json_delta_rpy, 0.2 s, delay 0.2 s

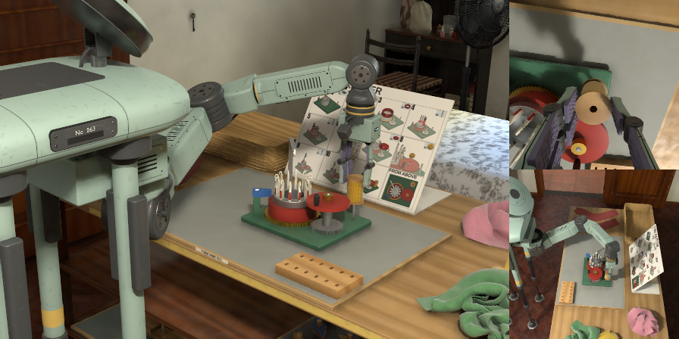R 740 -160 135, 0 0 -100, 14 -99 0, 41. Base. Camera -648 -1124 763, 69 64 -34, 68 -73 1

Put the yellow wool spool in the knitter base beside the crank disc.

{"arm": {"position": {"x": 0.0, "y": -0.1, "z": -19.5}, "grip": 0.26}}
